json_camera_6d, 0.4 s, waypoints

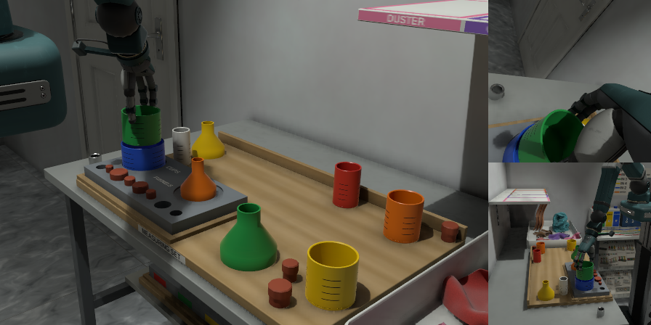R -219 -108 1117, -1 93 36, 17 -36 92, 75, tips 15 3 125, 21 92 125, 4 93 126. Base. Camera 477, 1 -93 -37
{"arm": {"position": [-0.219, -0.108, 1.117], "rotation": [-0.986, -0.073, 0.149, 0.165, -0.355, 0.920], "gripper": 0.075, "thumb": [0.015, 0.003, 0.125], "index": [0.021, 0.092, 0.125], "middle": [0.004, 0.093, 0.126]}, "base": [0.000, 0.000, 0.000]}

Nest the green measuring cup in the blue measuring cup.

{"arm": {"position": [-0.219, -0.104, 1.118], "rotation": [-0.990, -0.053, 0.132, 0.142, -0.358, 0.923], "gripper": 0.060, "thumb": [0.015, 0.018, 0.125], "index": [0.021, 0.083, 0.126], "middle": [0.005, 0.088, 0.125]}, "base": [0.000, 0.000, 0.000]}
